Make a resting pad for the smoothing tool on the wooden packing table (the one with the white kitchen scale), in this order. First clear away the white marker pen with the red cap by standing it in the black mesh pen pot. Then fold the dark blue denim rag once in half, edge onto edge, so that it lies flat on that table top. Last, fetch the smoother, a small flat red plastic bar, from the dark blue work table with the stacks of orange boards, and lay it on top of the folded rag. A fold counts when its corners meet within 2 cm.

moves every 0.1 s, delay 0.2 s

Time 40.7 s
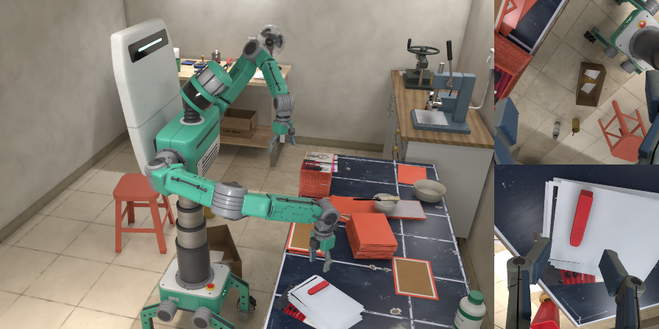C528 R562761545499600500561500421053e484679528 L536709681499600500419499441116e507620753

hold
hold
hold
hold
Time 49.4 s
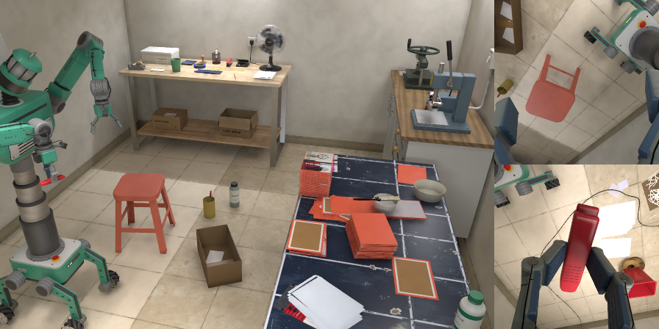C528 R296716628500600500572500431023e238652568 L322709734499600500419499441116e293620806

B479500500
B484500500
B490500500
B495500500
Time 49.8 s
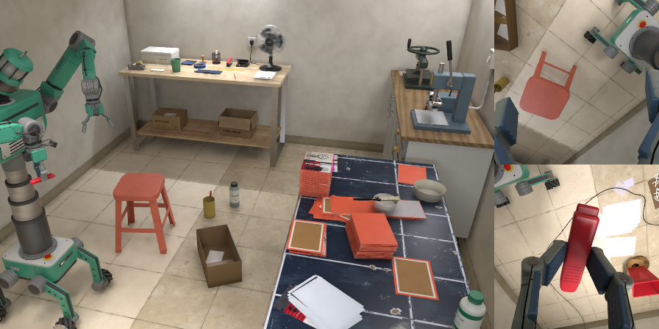C528 R287716631500600500572500431023e229652570 L312709736499600500419499441116e284620809

B496502500
B493506500
B486512501
B477519501
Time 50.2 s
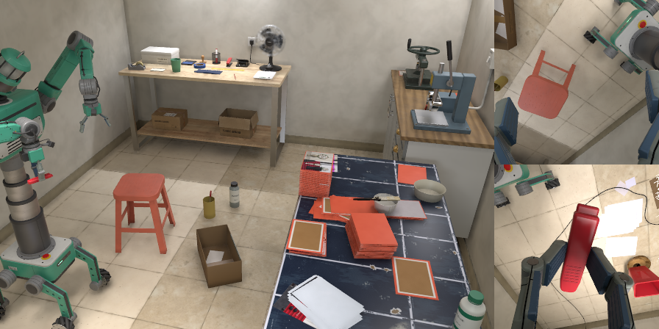C528 R285716631500600500572500431023e227652572 L311709737499600500419499441116e282620810

B470526501
B464531501
B459535502
B454537502
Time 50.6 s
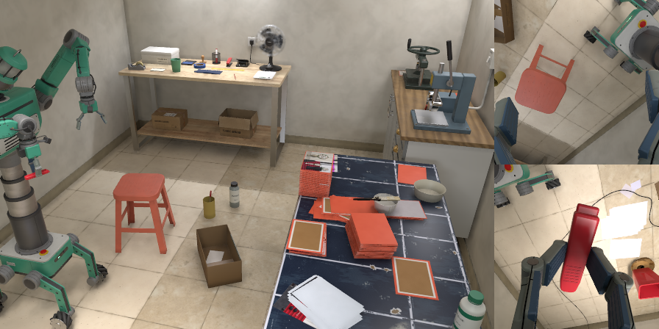C528 R276716645500600500572500431023e218651585 L301709751499600500420499441116e272621825

B451540502
B449542502
B448543502
B447543502
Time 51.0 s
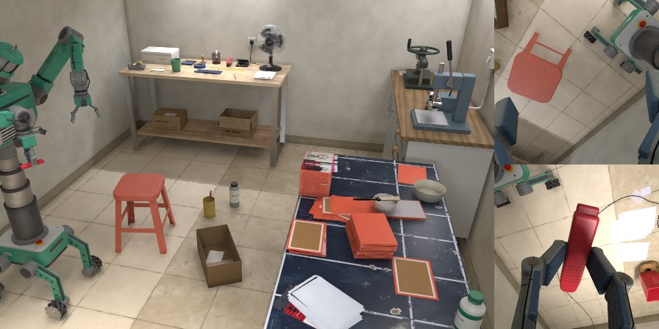C528 R260716668500600500573500431023e203652607 L284709774499600500420499440116e255620846

B448543502
B451541502
B455538502
B459534502
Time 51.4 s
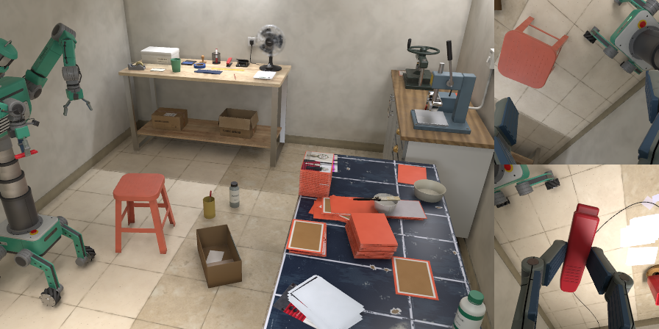C528 R242715692500600500573500432023e185652630 L266709798499600500420499440116e237620870

B464530501
B470525501
B476519501
B484513501
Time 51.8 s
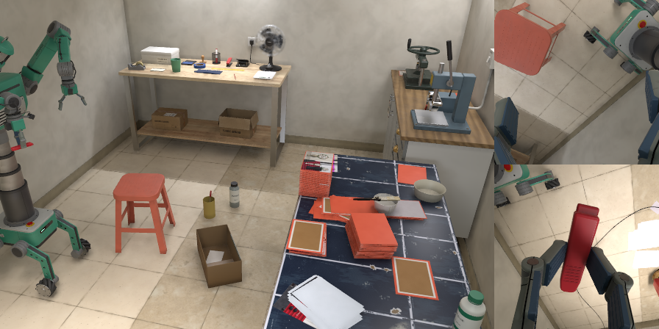C528 R230715709500600499573499432023e173652647 L254709815499600499421499439116e224620886

B492507500
B498504500
B500505500
B500511500
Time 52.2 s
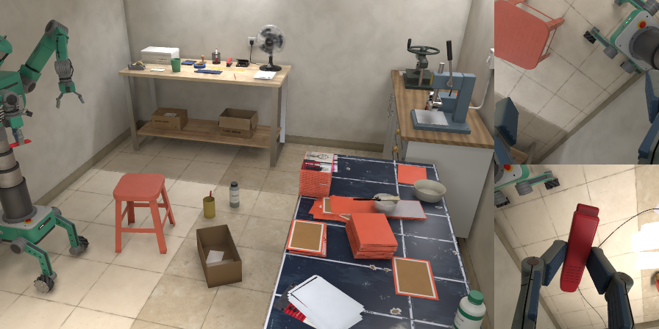C528 R227715714500600500574499432023e169652651 L250709820499600500421499439116e220620891

B500517500
B501524500
B501530500
B500535500
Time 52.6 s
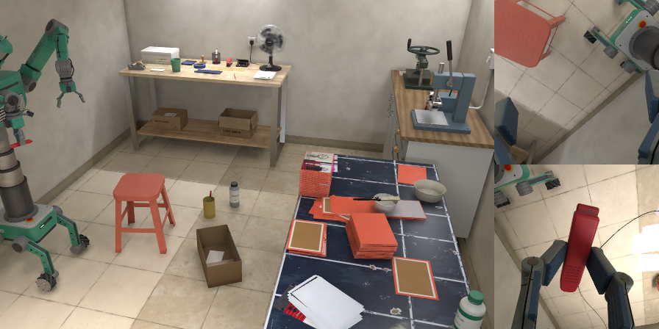C528 R228716718500600500573500432023e172652658 L251709825500600500421500439116e221620898

B500538501
B500543501
B500547500
B500552500
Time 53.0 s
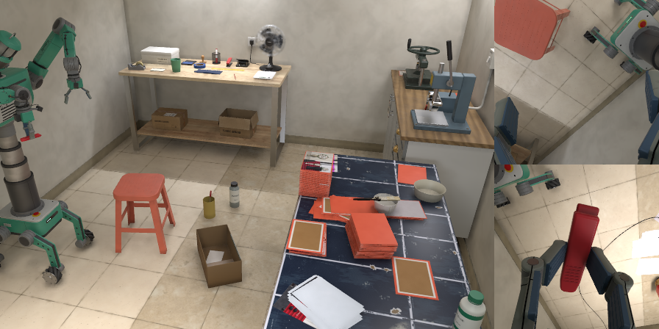C528 R232716737500600500574500432023e176651675 L255709843499600500421499439116e225621916

B501556501
R499498502 B501560501
B501563500
B500566500
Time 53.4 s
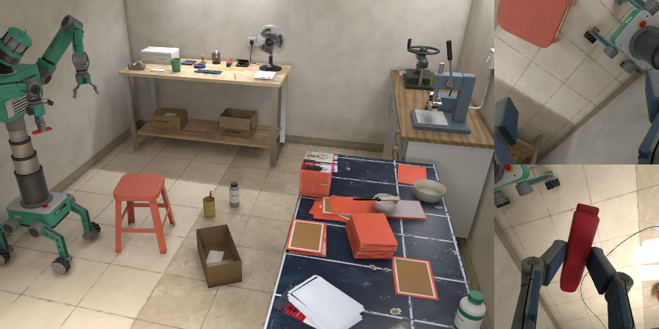C528 R238716760500600500574500432023e182652699 L261709866499600500421499439116e230621939

B500569501
B501571501
B501572500
B501573500
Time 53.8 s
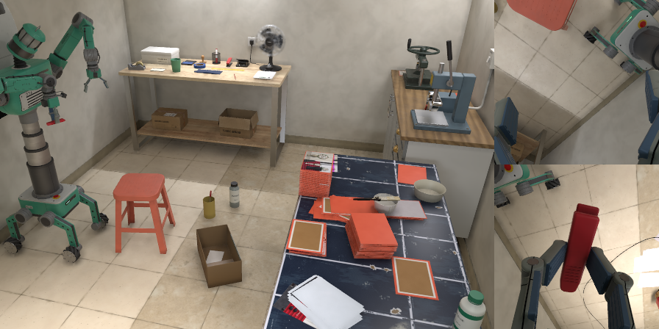C528 R244716789500600500574500433023e188652728 L267709895499600500421499439116e237621968

B501573501
B501574501
B500573501
B500572501
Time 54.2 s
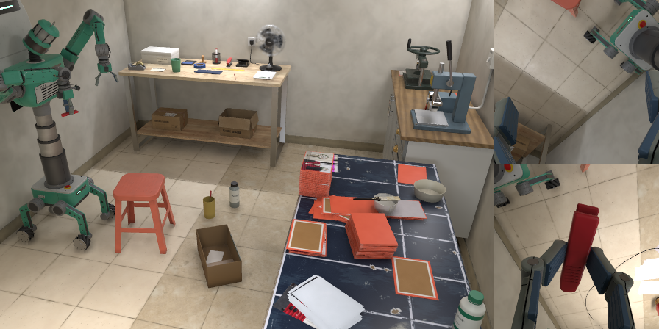C528 R252716821500600500574500433023e195652759 L274709927499600500421499439116e244620999

B500571501
B501570500
B501567500
B501564501
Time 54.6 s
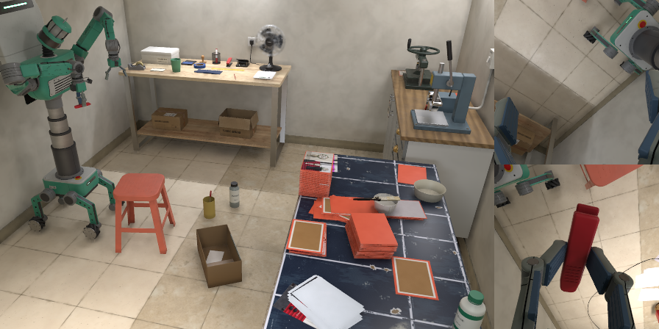C528 R259716852500600500574500433023e202652789 L281709958499600500421499438116e250620999

B500562501
B500558500
B501554500
B501550501
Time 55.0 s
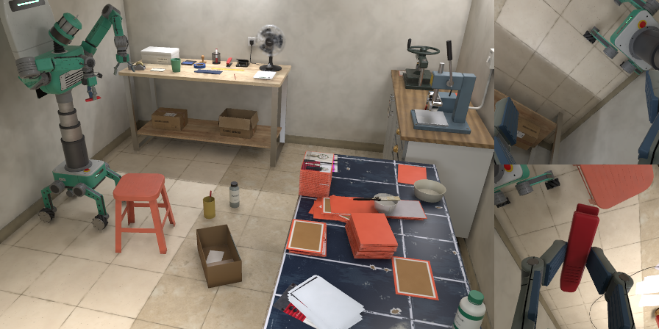C528 R265716879500600500574500433023e208652816 L287709985499600500421499438116e256620999

B500546501
B500541500
B500536500
B500531500
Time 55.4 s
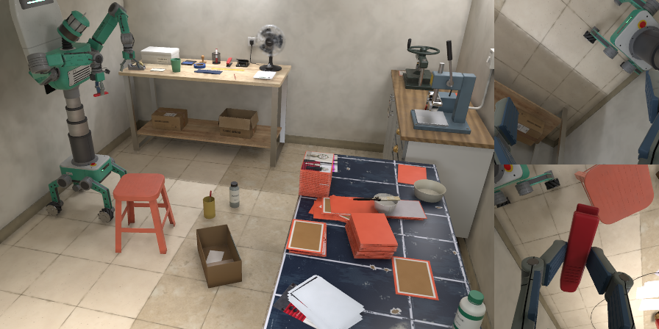C528 R269715899500600499574500433023e213652836 L291709999499600499421499438116e260620999

B500525500
B501519500
B501514501
B500508500
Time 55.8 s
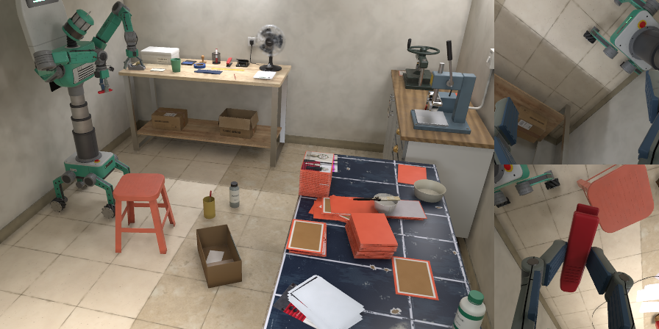C528 R272715910500600499574499433023e215652847 L294709999499600499421499438116e263620999

B500503501
B503501505
B508502511
B513503518
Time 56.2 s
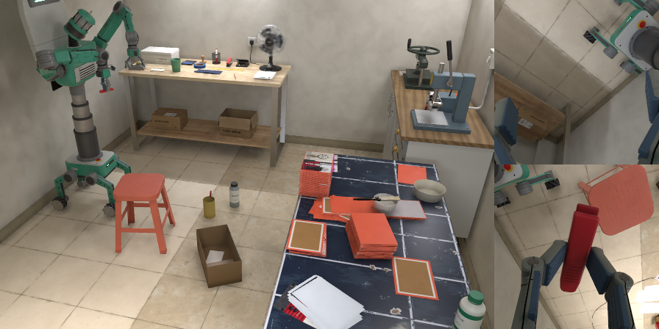C528 R273715912500600500575500434023e217652849 L294709999499600500422499438116e263620999

B518505526
B522507533
B527508540
B531509546
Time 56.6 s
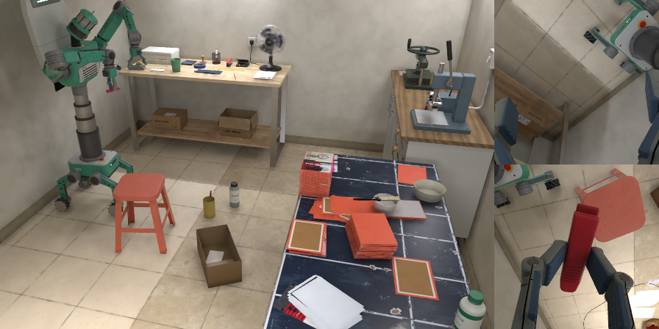C528 R287716918500600500579500439023e236652852 L300709999499600500427500432116e263620999

B535510552
B539511557
B543512563
B545514568
